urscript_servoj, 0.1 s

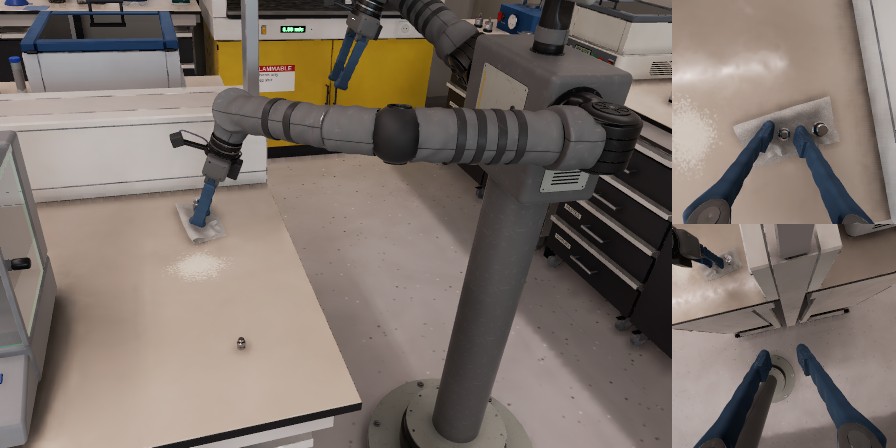R joints 140 67 -106 136 -109 110 33, 382 -269 247, 34 0 -94, 0 -100 0, 40. L joints 91 -3 -102 45 -114 78 14, 732 -53 26, 33 -9 -94, -26 -97 0, 31. Camera 738 995 649, -24 -81 -53, -97 25 6
servoj([2.4448, 1.1655, -1.8500, 2.3810, -1.8950, 1.9112, 0.5725]) # right
rq_move(172) # right
servoj([1.5954, -0.0532, -1.7774, 0.7888, -1.9946, 1.3635, 0.2406]) # left
rq_move(191) # left

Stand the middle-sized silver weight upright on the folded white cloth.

servoj([2.4450, 1.1662, -1.8492, 2.3817, -1.8940, 1.9106, 0.5734]) # right
servoj([1.6312, -0.0415, -1.7741, 0.8175, -1.9870, 1.3932, 0.2401]) # left
